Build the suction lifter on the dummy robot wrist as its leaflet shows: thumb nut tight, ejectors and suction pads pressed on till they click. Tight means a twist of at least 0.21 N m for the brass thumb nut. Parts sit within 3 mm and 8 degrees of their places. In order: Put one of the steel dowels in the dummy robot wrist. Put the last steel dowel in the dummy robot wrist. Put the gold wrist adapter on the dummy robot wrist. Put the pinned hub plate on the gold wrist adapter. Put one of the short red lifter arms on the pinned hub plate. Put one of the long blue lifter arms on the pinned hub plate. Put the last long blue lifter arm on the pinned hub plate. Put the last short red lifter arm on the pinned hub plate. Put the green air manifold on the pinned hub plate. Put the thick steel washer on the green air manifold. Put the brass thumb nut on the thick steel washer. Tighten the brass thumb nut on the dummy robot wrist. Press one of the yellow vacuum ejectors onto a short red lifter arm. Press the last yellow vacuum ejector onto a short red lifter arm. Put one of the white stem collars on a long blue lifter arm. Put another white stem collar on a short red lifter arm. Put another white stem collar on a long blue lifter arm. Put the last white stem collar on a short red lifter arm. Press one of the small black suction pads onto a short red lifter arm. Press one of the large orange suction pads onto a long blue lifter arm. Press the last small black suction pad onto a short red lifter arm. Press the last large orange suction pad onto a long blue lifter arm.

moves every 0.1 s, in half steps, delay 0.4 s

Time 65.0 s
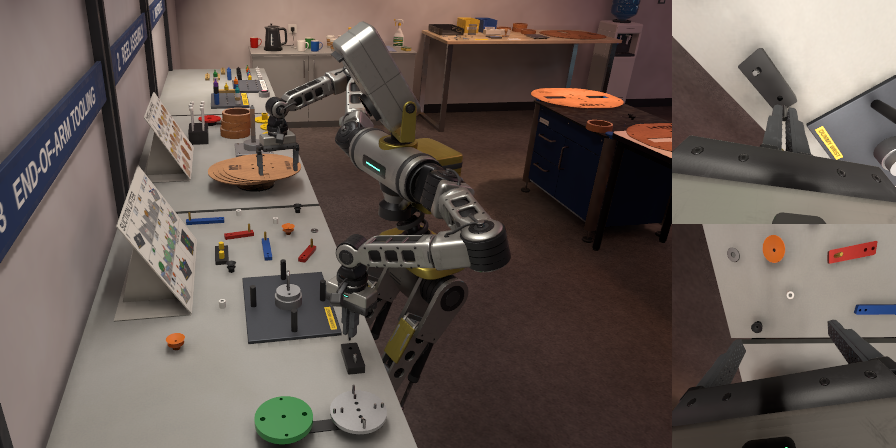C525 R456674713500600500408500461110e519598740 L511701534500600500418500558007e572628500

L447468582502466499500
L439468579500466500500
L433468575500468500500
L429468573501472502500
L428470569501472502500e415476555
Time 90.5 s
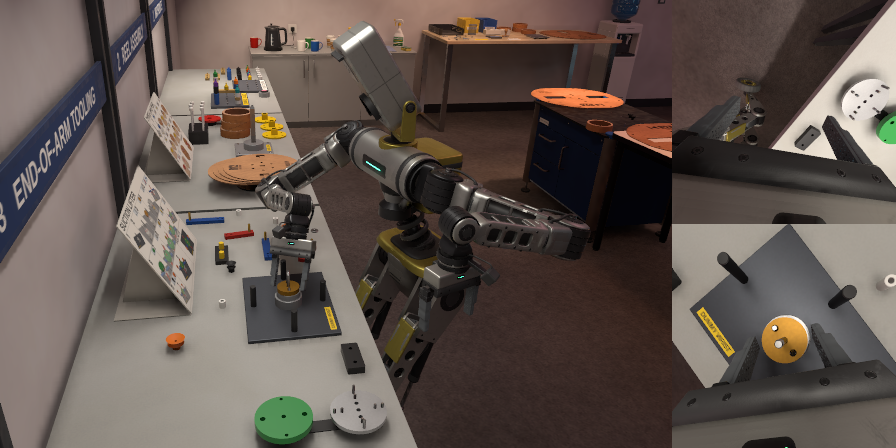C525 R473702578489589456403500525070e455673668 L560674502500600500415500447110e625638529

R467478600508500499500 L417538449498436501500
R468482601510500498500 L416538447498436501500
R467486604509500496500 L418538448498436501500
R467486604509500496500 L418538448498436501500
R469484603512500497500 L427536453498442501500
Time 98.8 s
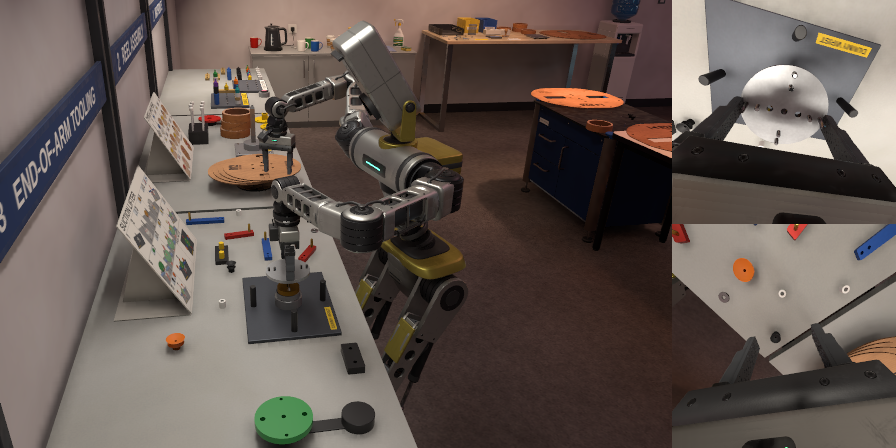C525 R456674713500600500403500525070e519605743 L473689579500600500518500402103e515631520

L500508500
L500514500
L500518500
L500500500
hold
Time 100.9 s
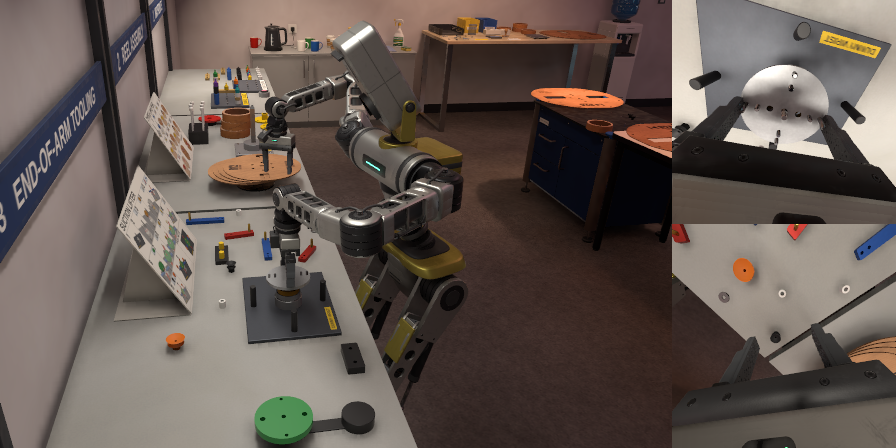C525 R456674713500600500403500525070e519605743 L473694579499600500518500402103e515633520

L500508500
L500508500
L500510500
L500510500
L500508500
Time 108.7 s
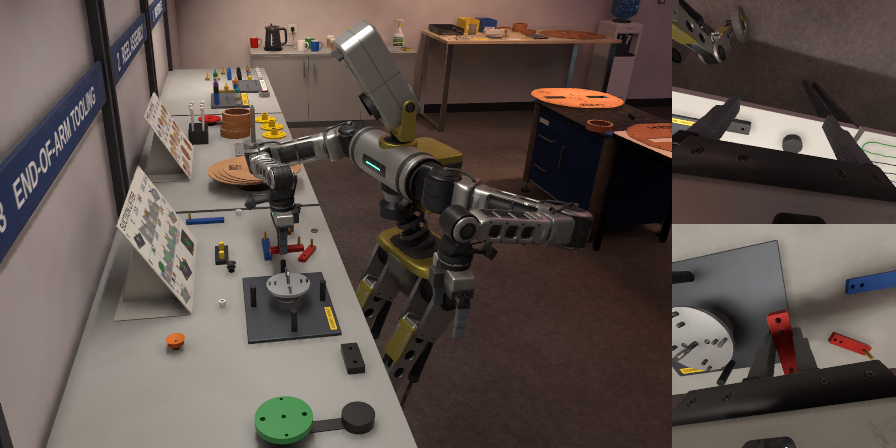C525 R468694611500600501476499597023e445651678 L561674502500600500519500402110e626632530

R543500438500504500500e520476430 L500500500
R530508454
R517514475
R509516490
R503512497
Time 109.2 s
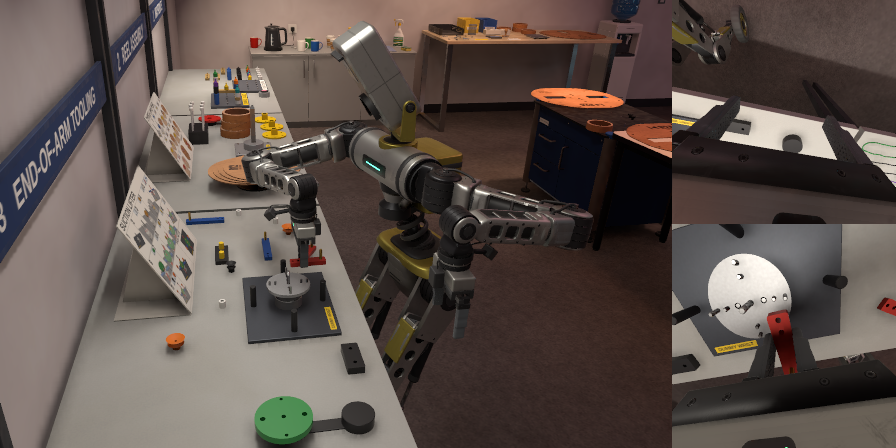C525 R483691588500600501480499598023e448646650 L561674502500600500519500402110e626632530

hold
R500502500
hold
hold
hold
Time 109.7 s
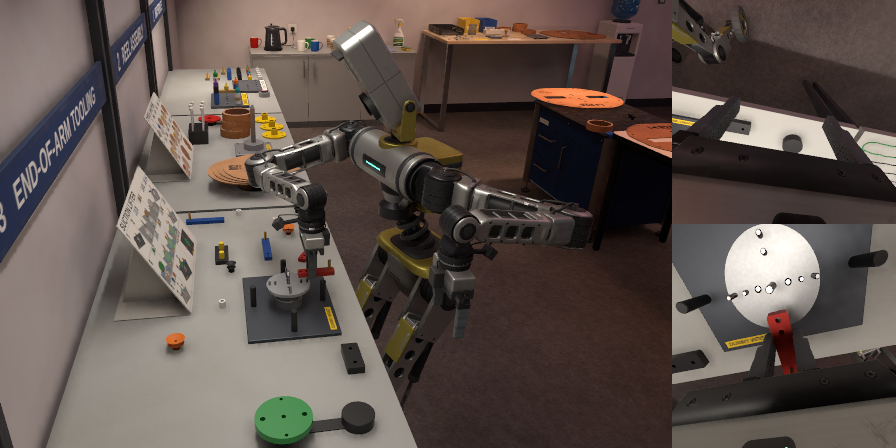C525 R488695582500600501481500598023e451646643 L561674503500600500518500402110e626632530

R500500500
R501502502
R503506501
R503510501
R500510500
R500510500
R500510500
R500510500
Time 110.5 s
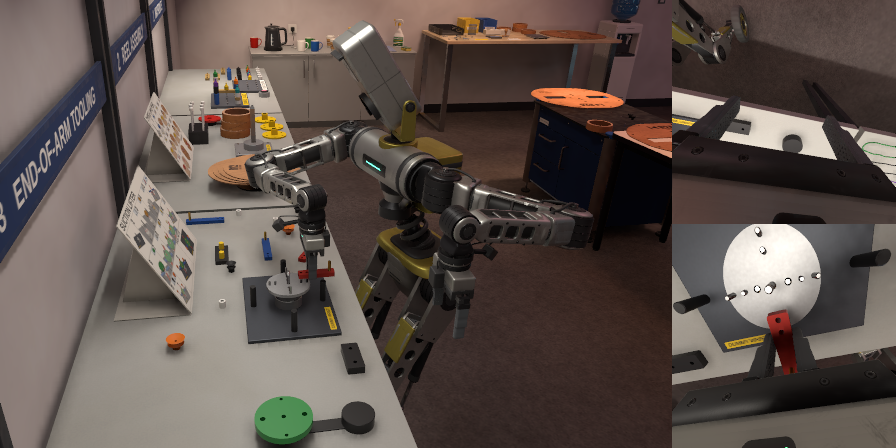C525 R488696582500600500481500598023e451646643 L561674502500600500519500402110e626632530

R500510500
R500510500
R500506500
hold
R500502500
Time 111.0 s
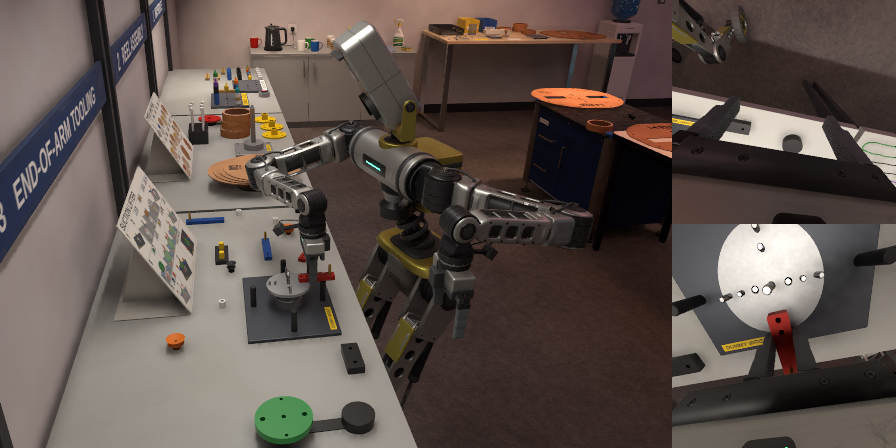C525 R488698582500600500481500598023e451648643 L561674502500600500519500402110e626632530

hold
hold
R500502500498500501519
hold
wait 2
R498490501
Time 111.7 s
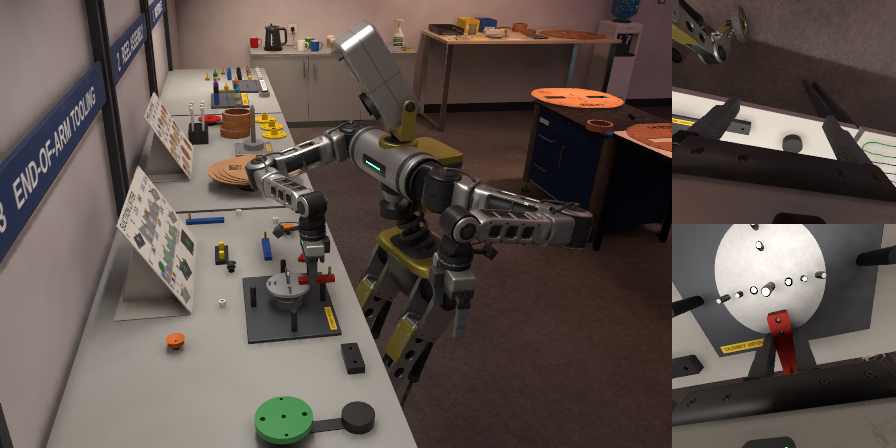C525 R488700582500600500481500598028e451649643 L561674503500600500519500402110e626632530

R499472503
R486464519
R463468549
R445480574
R439492586
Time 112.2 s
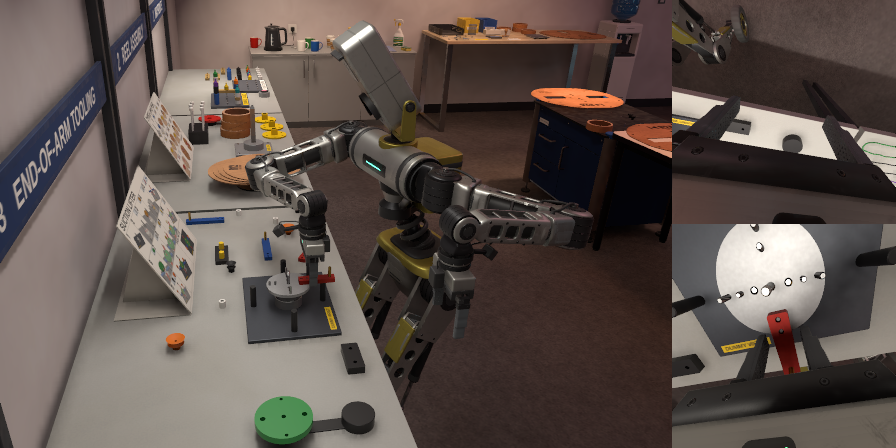C525 R488698582500600500481500598042e451648644 L561674502500600500519500402110e626632530

R436504589
R436508589
R436508587
R436508587
R438510588
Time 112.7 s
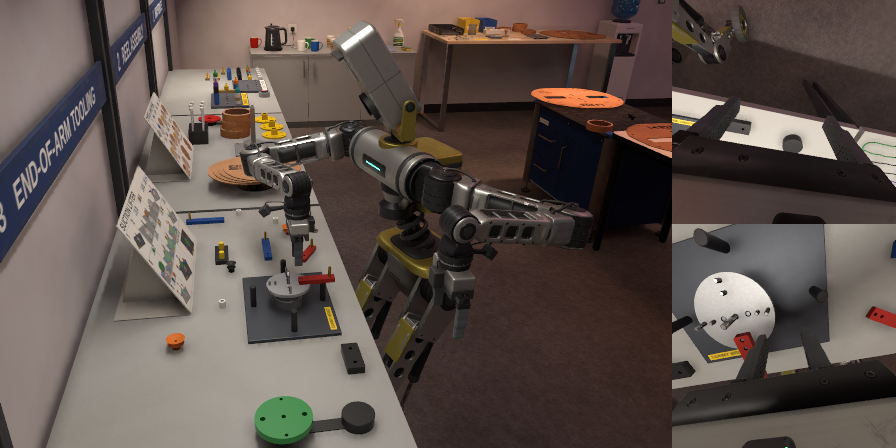C525 R476693599500600499481501598042e445645660 L561674503500600500518500402110e626632530

R438510588
R436508587
R436508587
R436510589
R436510589
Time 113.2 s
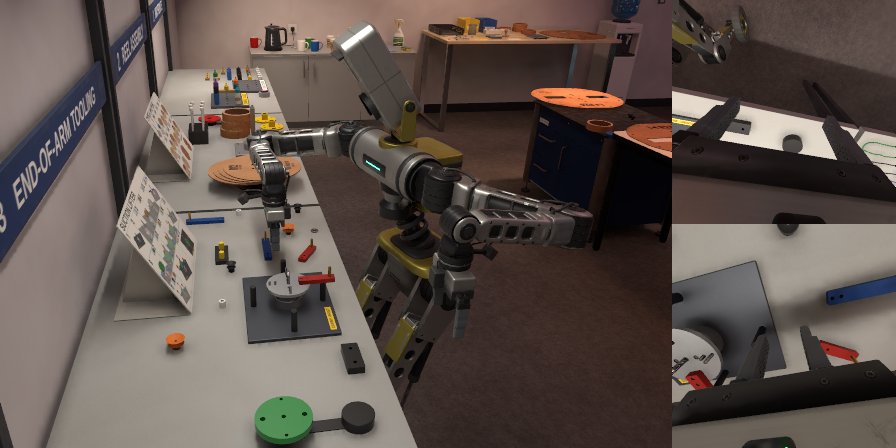C525 R459695623500600499481501598042e445644692 L561674502500600500519500402110e626632530

R436508587
R436508587
R436508589
R436508589
R436508589
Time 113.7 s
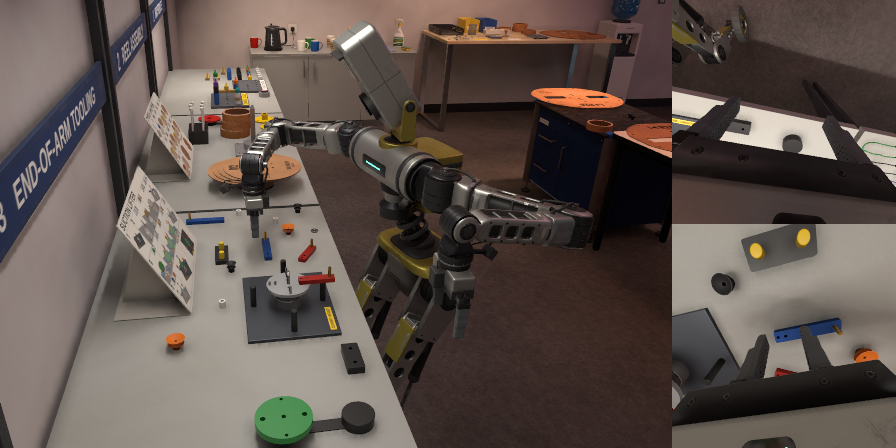C525 R442698648500600499481501598042e456641717 L561674503500600500519500402110e626632530

R436508587
R436510587501502502500
R437510586
R437508586
R437508586
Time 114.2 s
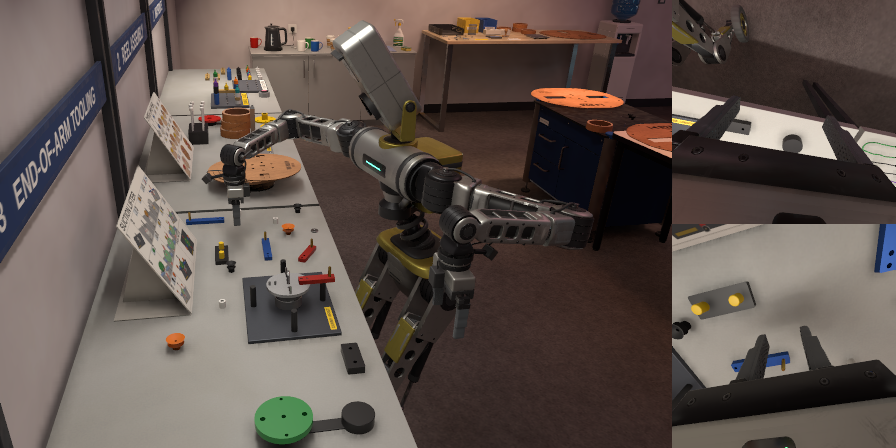C525 R423700675500600499481501598042e468637730 L561674503500600500519500402110e626632530

R443512580
R451514567e488498492
R464514548
R477512527
R489512514
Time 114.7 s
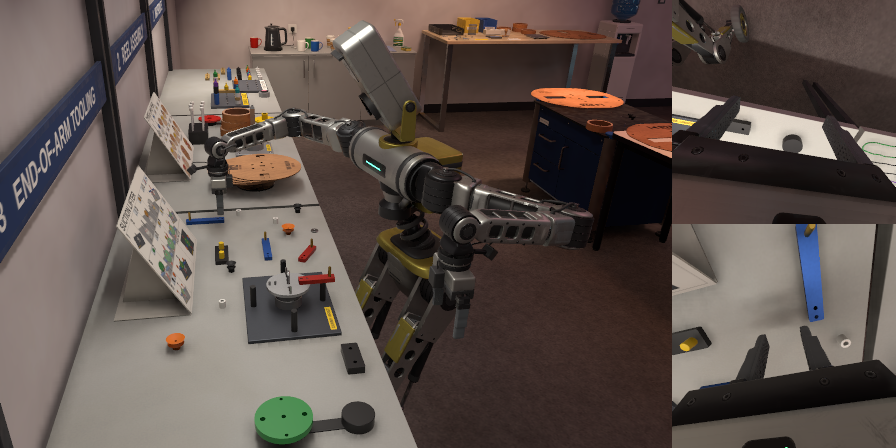C525 R408702696500600499482501598042e470636732 L561674502500600500519500402110e626632530

hold
hold
hold
hold
R500516500
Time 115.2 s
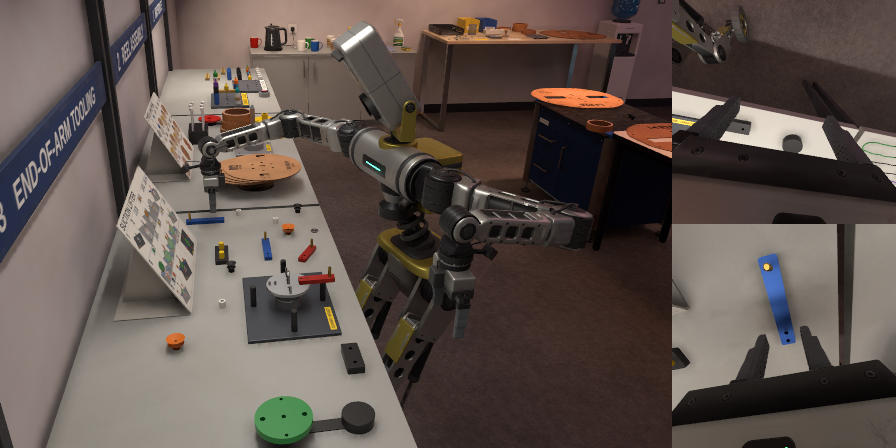C525 R401706706500600499482501598042e468637730 L561674503500600500519500402110e626632530

R498534501
R498546501
R500544500
R502534499
R501520502
R500510500
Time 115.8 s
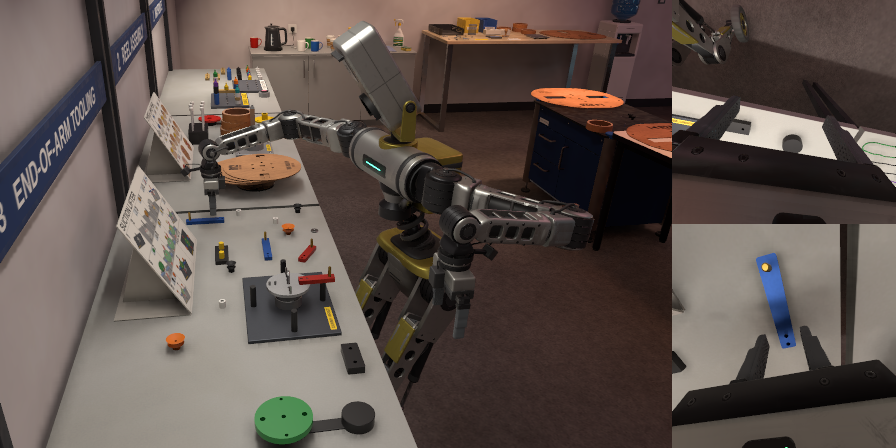C525 R400709706500600500482500598042e467638729 L561674502500600500519500402110e626632530

hold
hold
hold
R500500500500500500460
R500500500500500500460
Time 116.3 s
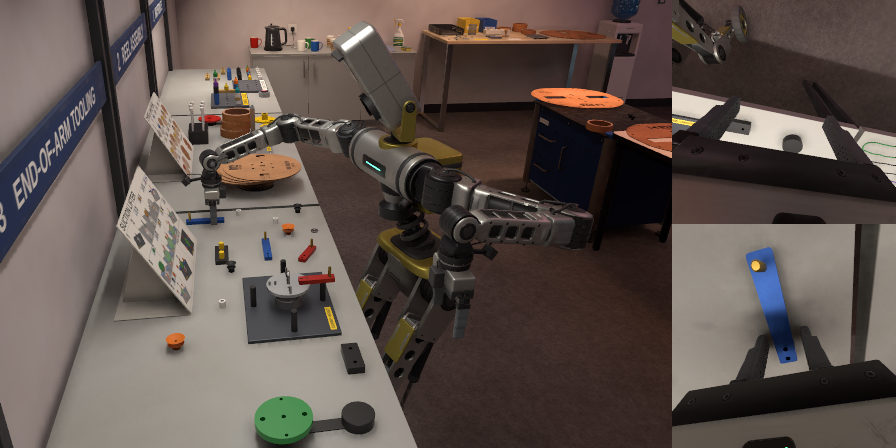C525 R400717706500600500482500598042e466640728 L561674503500600500518500402110e626632530

R500500500500500500465
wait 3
R502490499502498499500
R504474494
R513460475500492500500
R529456446500482500500
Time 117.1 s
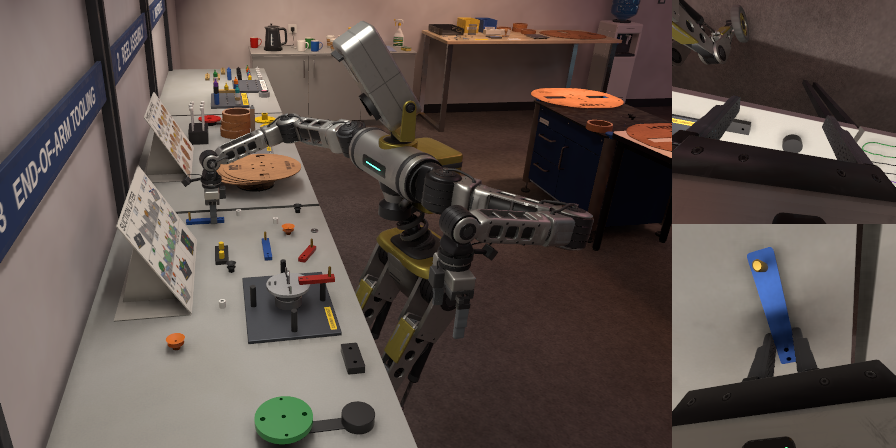C525 R400717706500600500482500598023e466640728 L561674502500600500519500402110e626632530

R542462422500476500500
R548472411499472498500
R550478406499470498500
R551482403497470499500
R552484405498470501500
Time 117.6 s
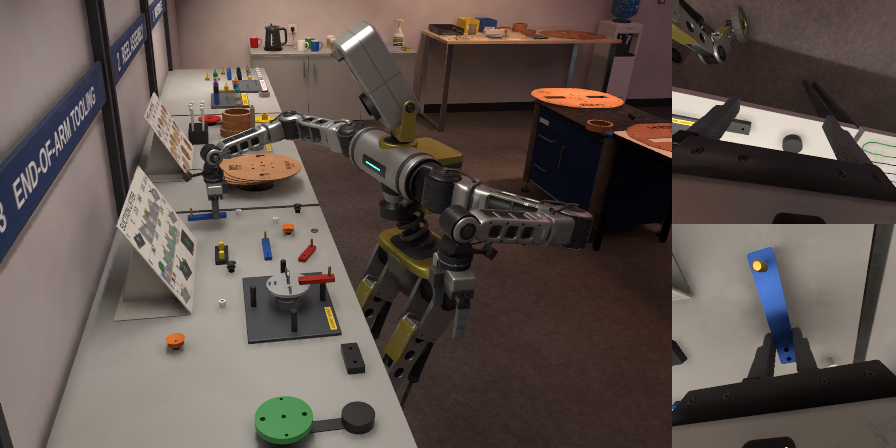C525 R406708695500600500470499595023e468637730 L561674503500600500519500402110e626632530

R552484405500470500500
R550484406500470500500
R550484406499470498500e464500459
R550482406499470498500e462500453
R552482405500470500500
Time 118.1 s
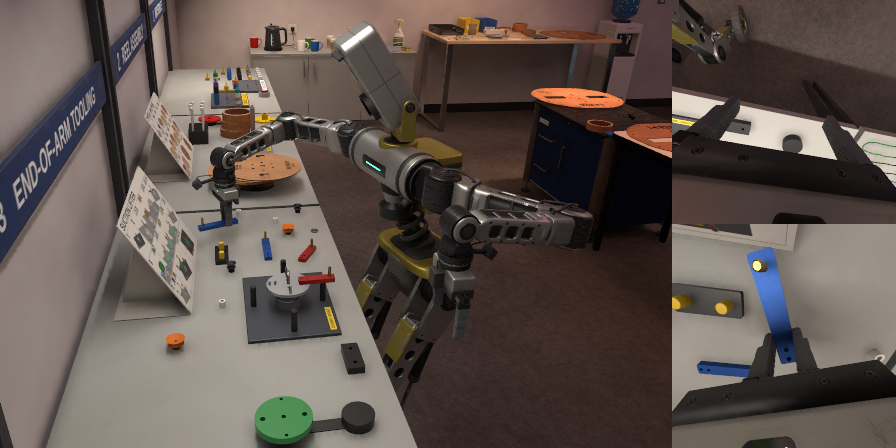C525 R419703672500600500447500585023e465638727 L561674503500600500519500402110e626632530

R552484405500468500500
R550482406500470500500
R550482406499470498500
R552482405497470499500
R552484405498470501500
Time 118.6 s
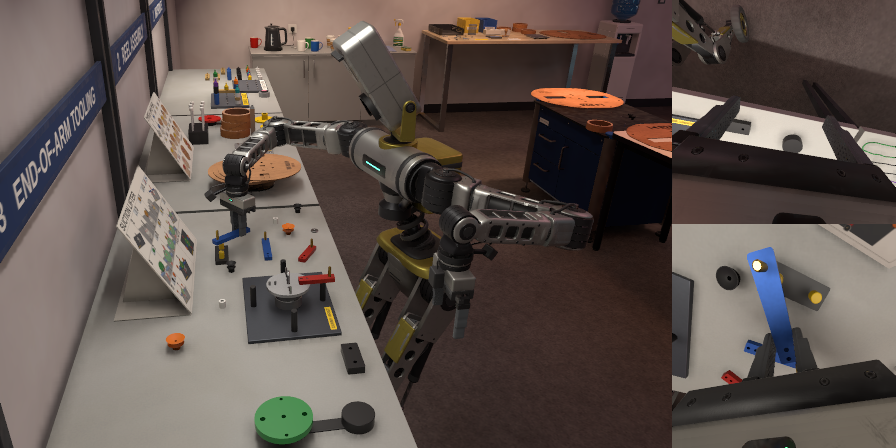C525 R434698643500600500423500563023e453640712 L561674503500600500518500402110e626632530

R552484405500470500500
R550482406500470500500
R550482406500470500500e488488398
R550484406499470498500
R551484403497470499500
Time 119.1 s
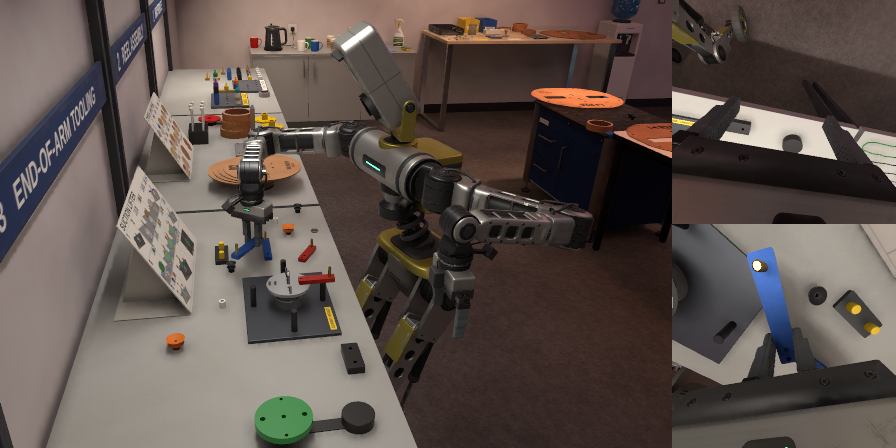C525 R446694619500600500409500542023e446642694 L561674503500600500519500402110e626632530

R552482405498470501500
R550480406498470501500
R550484406498470501500
R550486406498470501500
R546496416500472500500
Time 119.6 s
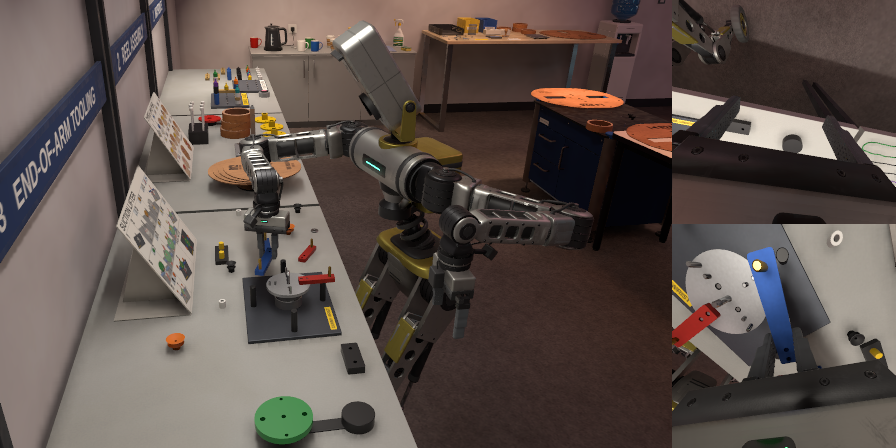C525 R460690593500600500401500514023e443640666 L561674502500600500518500402110e626632530

R538510431500478500500
R525520452498486501500
R514524477497492499500
R505522491
R499514498
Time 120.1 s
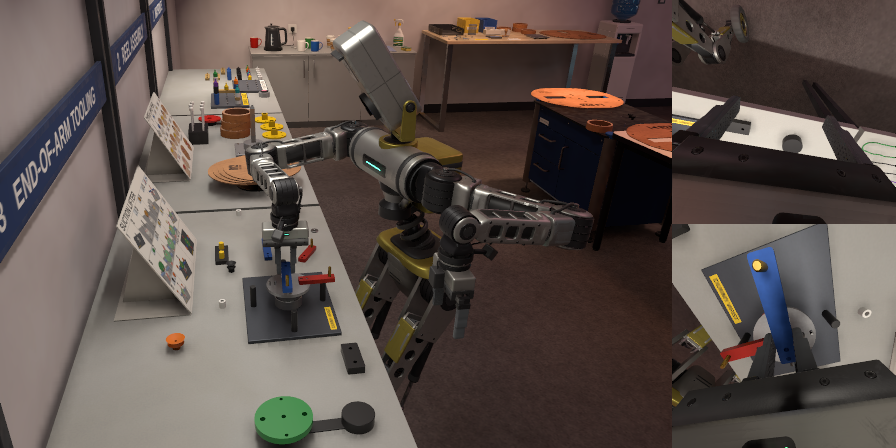C525 R473687569500600501401500487023e451637639 L561674502500600500519500402110e626632530

R498506501
hold
hold
R500500500
hold
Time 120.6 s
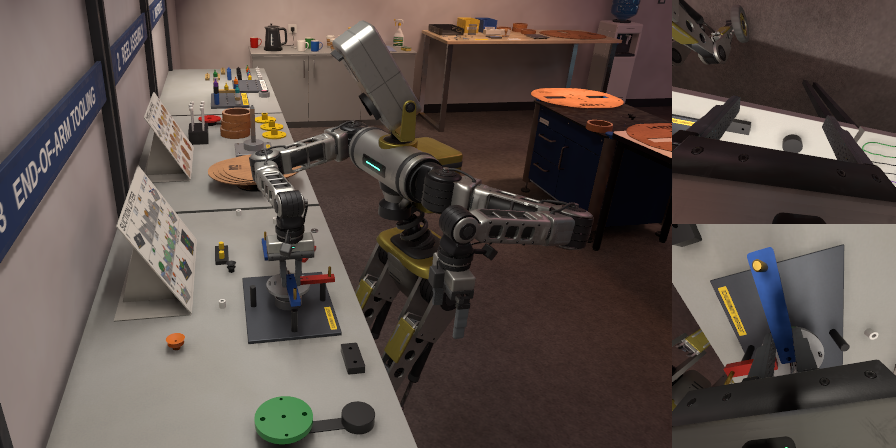C525 R476692564501600500402501481023e455639633 L561674502500600500518500402110e626632530

R502502499
R502504499
R500506500
R500508500
R500510500
R500510500
R500510500
R500510500
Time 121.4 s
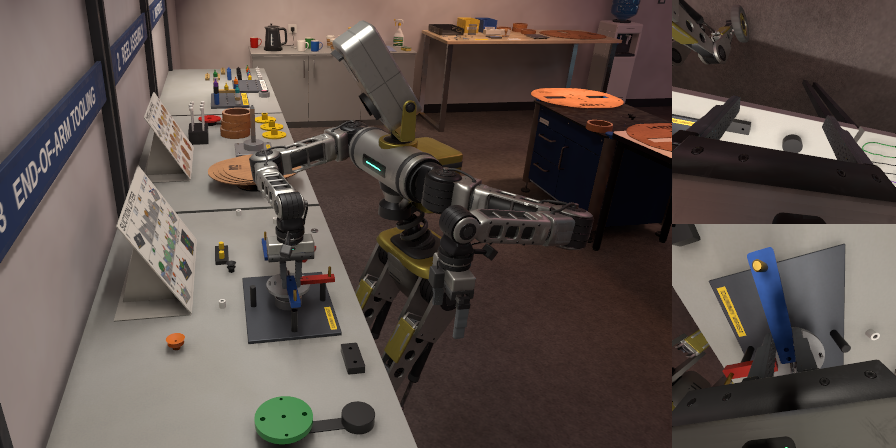C525 R476693564501600500402500481023e455640633 L561674502500600500519500402110e626632530

R500510500
R500512500
R500512500
R500510500
R500510500
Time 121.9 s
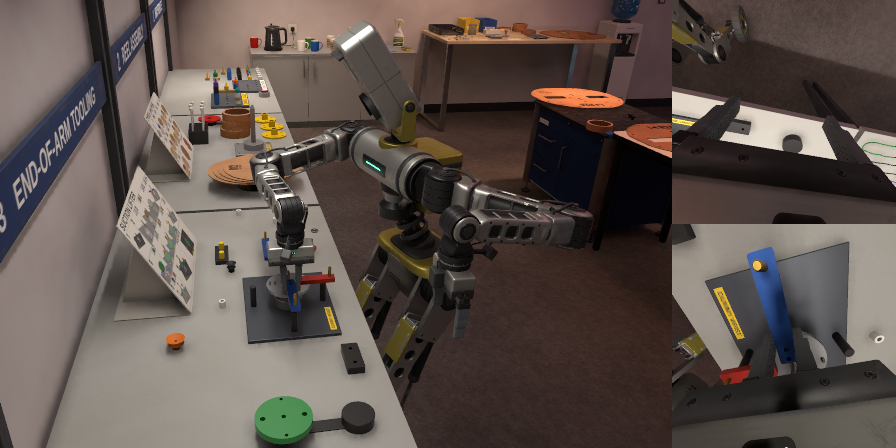C525 R476696564501600500402501481023e455641633 L561674502500600500519500402110e626632530

R500510500
R500508500
hold
R500504500501500502500
hold
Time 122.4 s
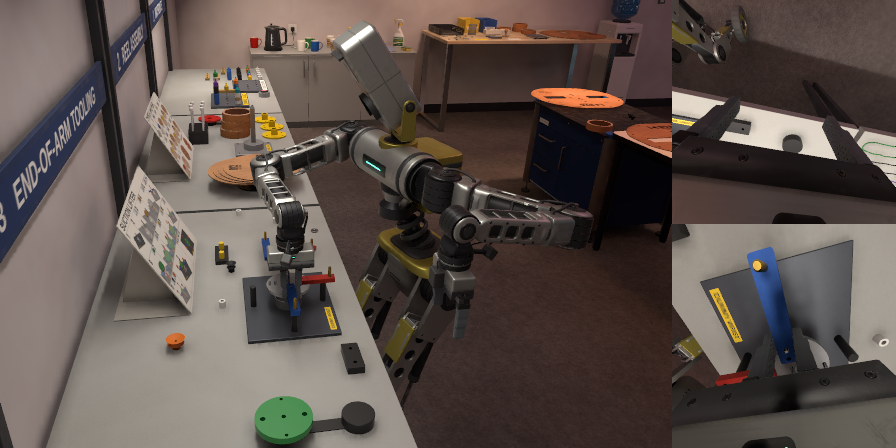C525 R476699564500600500402500482023e455643633 L561674502500600500519500402110e626632530

hold
R500500500500500500500
hold
hold
hold
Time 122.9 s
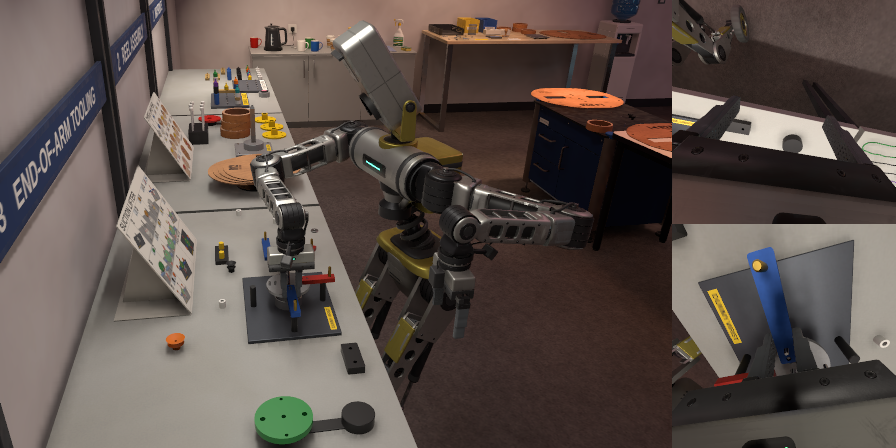C525 R476700564500600499402500481023e455643633 L561674503500600500519500402110e626632530

R500500500500500500519
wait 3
R500494500
R500478500
R497458512
R490444537
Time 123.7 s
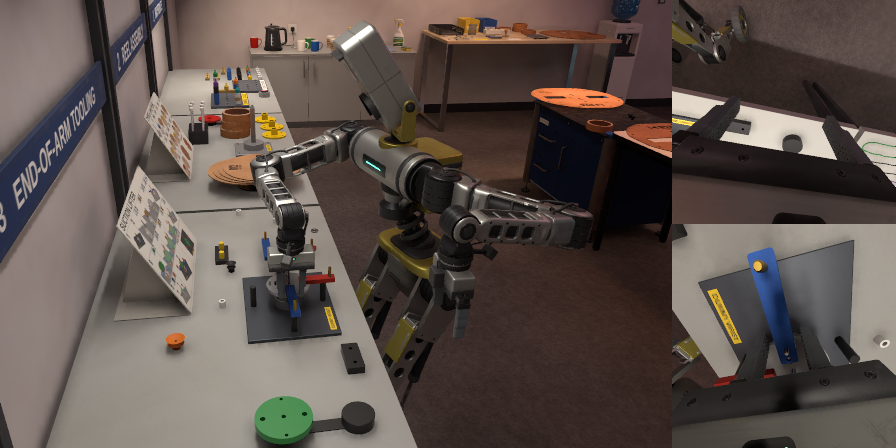C525 R476700564500600499402500481042e455643633 L561674502500600500519500402110e626632530

R481446565
R473472588502500499500
R470498601
R470514607
R470520607
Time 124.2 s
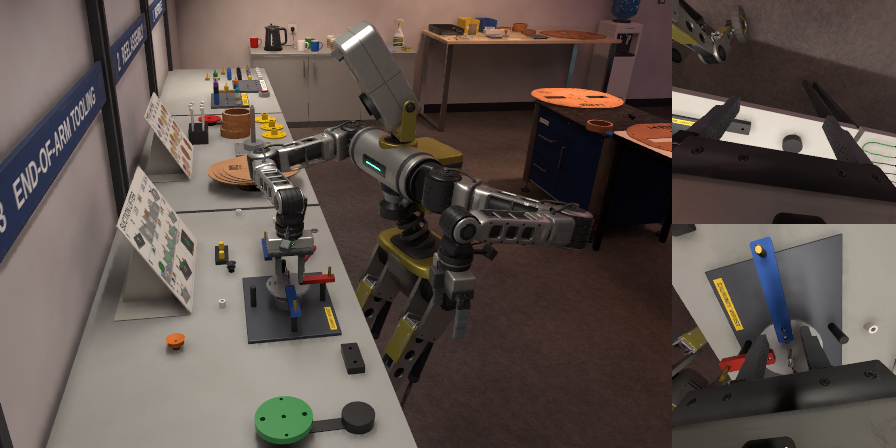C525 R474689571500600499402499481042e451638640 L561674502500600500519500402110e626632530

R470522607
R468524606
R468524606
R470522605
R470522607
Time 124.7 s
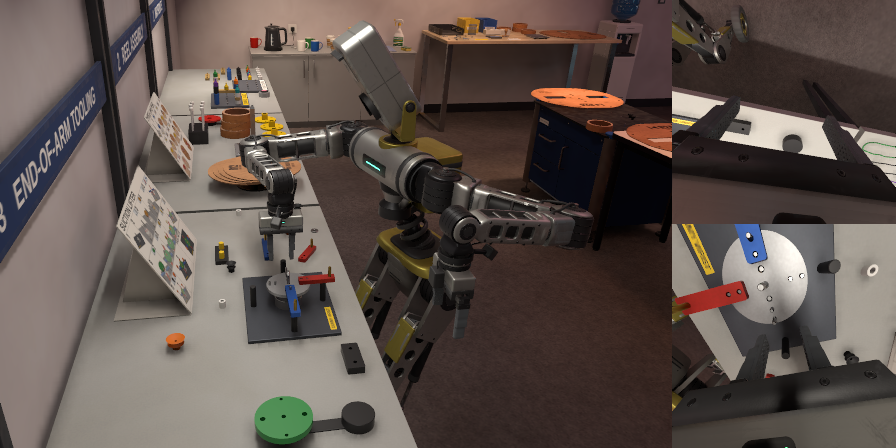C525 R467690597500600499402500482042e444639662 L561674503500600500519500402110e626632530

R470522605
R471524602
R473526597
R476528580
R483528560
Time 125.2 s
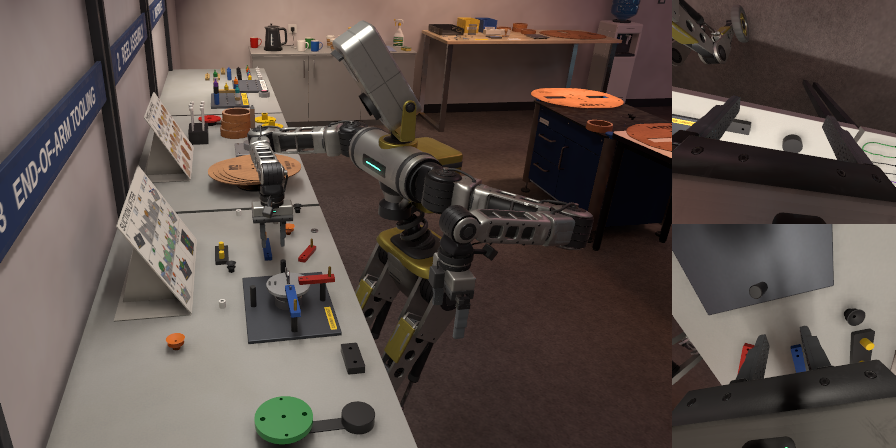C525 R458696626500600499402500482042e446641694 L561674502500600500519500402110e626632530

R489526535
R495520518
hold
hold
R499500498
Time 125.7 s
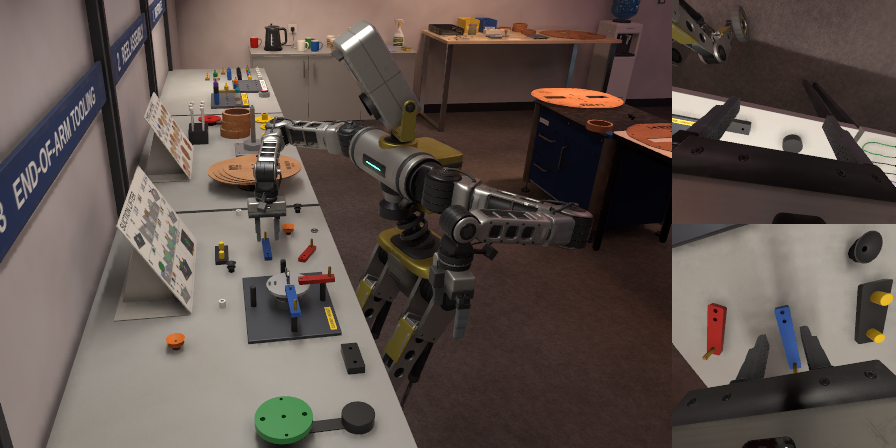C525 R452704648500600500402500481042e458640719 L561674503500600500519500402110e626632530

hold
hold
R500518500
R500536500
R501544502
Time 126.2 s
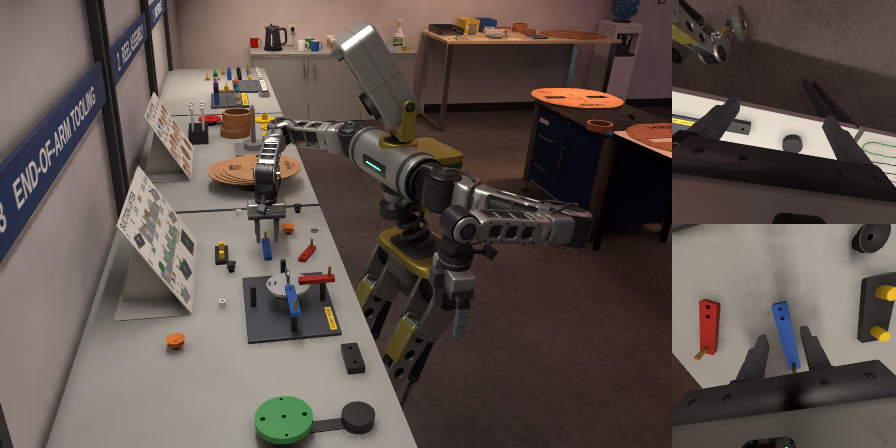C525 R452706649500600500402500481042e459641720 L561674502500600500519500402110e626632530

R500542500
R500534500
R500522500
R500510500
hold
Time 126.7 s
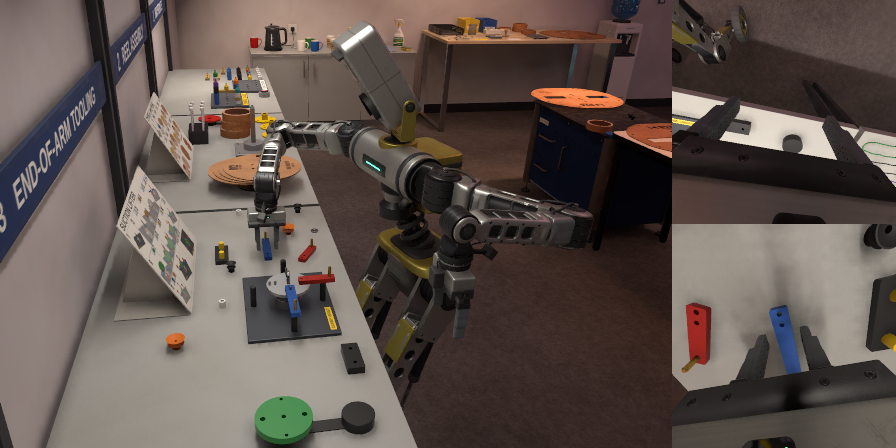C525 R452713649500600500402500482042e459643719 L561674502500600500518500402110e626632530

hold
R500500500500502500460
R500500500500502500460
R500500500500500500472
hold
hold
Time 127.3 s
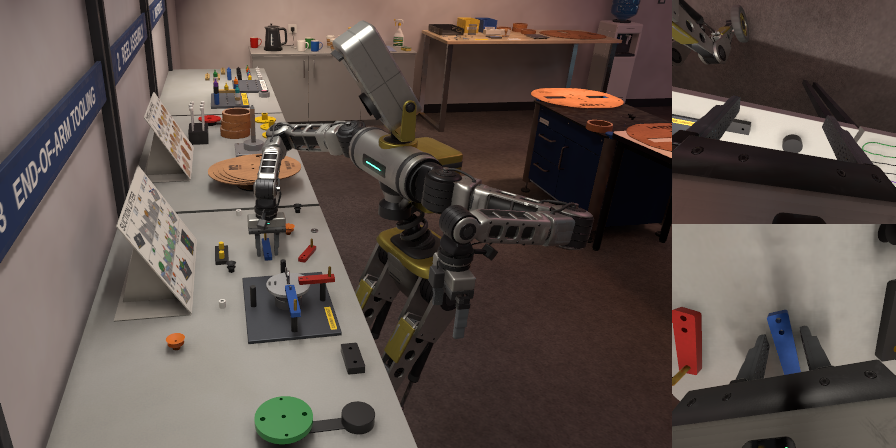C525 R452717649500600500402500481042e459645718 L561674502500600500519500402110e626632530

hold
R500498500
R501484497
R503466492e494484496
R509450470
R518442446
R525446428
